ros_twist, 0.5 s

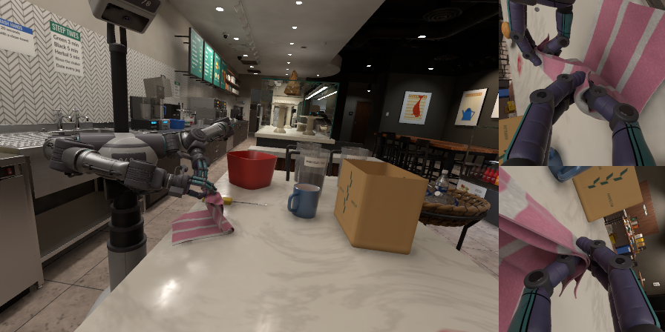R 520 111 976, 45 86 -22, 42 1 91, 0, tips 0 -4 97, 8 1 98, -8 1 98. L 434 123 976, 78 -25 -57, -61 -12 -78, 0, tips 0 4 97, 8 -2 98, -8 -3 98. Camera 1007 -164 1176, -76 61 -22, 61 79 8

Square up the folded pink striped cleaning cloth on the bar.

right_twist: {linear: {x: -0.005, y: -0.075, z: -0.059}, angular: {x: -0.30, y: -0.28, z: 0.34}}
right_gripper: {position: 0.000}
right_thumb: {thumb_x: 0.000, thumb_y: 0.000, thumb_z: 0.000}
right_index: {index_x: 0.000, index_y: 0.000, index_z: 0.000}
right_middle: {middle_x: 0.000, middle_y: 0.000, middle_z: 0.000}
left_twist: {linear: {x: -0.006, y: -0.070, z: -0.057}, angular: {x: 0.22, y: -0.03, z: 0.07}}
left_gripper: {position: 0.000}
left_thumb: {thumb_x: 0.000, thumb_y: 0.000, thumb_z: 0.000}
left_index: {index_x: 0.000, index_y: 0.000, index_z: 0.000}
left_middle: {middle_x: 0.000, middle_y: 0.000, middle_z: 0.000}
